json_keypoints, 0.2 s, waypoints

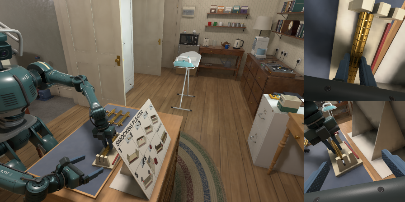R 662 -160 958, 27 92 -28, 96 -29 0, 110. L 629 27 888, 17 1 -99, 98 10 17, 20. Base. Camera 1064 -587 1534, -27 85 -45, 95 32 2
{"right": {"points": [629.5, -270.0, 991.7, 600.2, -140.9, 958.6, 724.7, -178.1, 958.3]}, "left": {"points": [608.3, 25.6, 1006.3, 648.2, 29.3, 891.5, 609.3, 25.4, 884.7]}, "base": [0.0, 0.0, 0.000]}

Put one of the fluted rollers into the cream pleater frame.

{"right": {"points": [629.4, -269.7, 991.6, 600.7, -140.2, 959.2, 725.1, -178.0, 959.0]}, "left": {"points": [609.1, 25.6, 1002.4, 638.6, 28.5, 885.7, 619.0, 26.3, 882.4]}, "base": [0.0, 1.0, 0.000]}
